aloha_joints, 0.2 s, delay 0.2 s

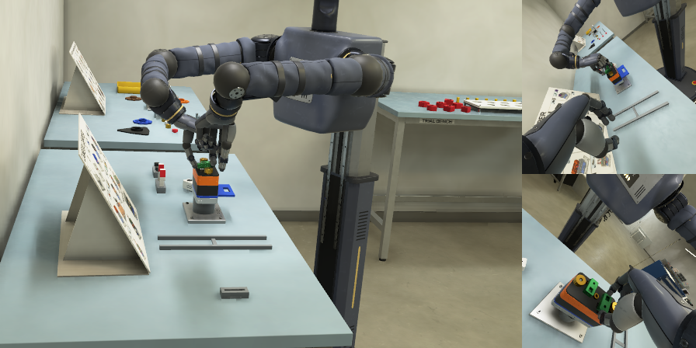R joints 82 20 -91 81 129 -83 -101, 435 6 1002, -8 18 -98, -89 42 15, 17, tips 15 24 124, 15 68 125, 6 45 63, -10 43 56, -22 42 51. L joints 100 42 -104 56 137 -92 -98, 582 291 1087, 0 0 -100, 34 94 0, 26, tips 14 -26 124, 24 -67 125, 6 -67 125, -10 -40 66, -22 -39 60. Torso joints 755. Base. Camera 1465 1550 1490, -60 -76 -27, -79 60 8
[1.738, 0.739, -1.822, 0.980, 2.391, -1.610, -1.702, 0.27, 0.014, -0.026, 0.124, 0.024, -0.067, 0.125, 0.006, -0.067, 0.125, -0.010, -0.040, 0.066, -0.022, -0.039, 0.060, 1.424, 0.355, -1.586, 1.412, 2.257, -1.456, -1.761, 0.18, 0.015, 0.024, 0.124, 0.015, 0.068, 0.125, 0.006, 0.045, 0.063, -0.010, 0.043, 0.056, -0.022, 0.042, 0.051, 0.755, 0.000, 0.000, 0.000]

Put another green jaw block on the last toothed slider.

[1.738, 0.739, -1.822, 0.979, 2.391, -1.611, -1.703, 0.27, 0.014, -0.026, 0.124, 0.024, -0.067, 0.125, 0.006, -0.067, 0.125, -0.010, -0.040, 0.066, -0.021, -0.039, 0.060, 1.416, 0.342, -1.584, 1.403, 2.258, -1.452, -1.759, 0.02, 0.016, 0.035, 0.121, 0.017, 0.056, 0.122, 0.007, 0.045, 0.062, -0.010, 0.043, 0.056, -0.022, 0.042, 0.051, 0.755, 0.000, 0.000, 0.000]
